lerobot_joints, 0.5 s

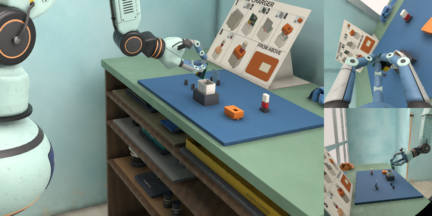R joints -29 37 122 -152 59 -10, 559 223 141, 93 8 -35, -35 -2 -94, 13, tips 0 -14 146, 13 7 146, -13 7 146. Torso joints 268. Base. Camera -88 -1069 545, 35 86 -36, 93 -37 2
{"j1.pos": -29.2, "j2.pos": 36.9, "j3.pos": 122.3, "j4.pos": -152.1, "j5.pos": 59.1, "j6.pos": -10.2, "grip.pos": 9, "thumb_x.pos": 0.0, "thumb_y.pos": -14.2, "thumb_z.pos": 146.3, "index_x.pos": 13.5, "index_y.pos": 7.2, "index_z.pos": 145.9, "middle_x.pos": -12.6, "middle_y.pos": 7.2, "middle_z.pos": 146.4, "t1.pos": 268.4, "forward.pos": 0.0, "left.pos": 0.0, "turn_left.pos": 0.0}

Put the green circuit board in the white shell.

{"j1.pos": -28.3, "j2.pos": 40.8, "j3.pos": 122.1, "j4.pos": -154.7, "j5.pos": 68.5, "j6.pos": -7.5, "grip.pos": 0, "thumb_x.pos": 0.0, "thumb_y.pos": -9.4, "thumb_z.pos": 144.1, "index_x.pos": 4.1, "index_y.pos": 3.0, "index_z.pos": 141.1, "middle_x.pos": -3.2, "middle_y.pos": 2.8, "middle_z.pos": 141.5, "t1.pos": 268.4, "forward.pos": 0.0, "left.pos": 0.0, "turn_left.pos": 0.0}
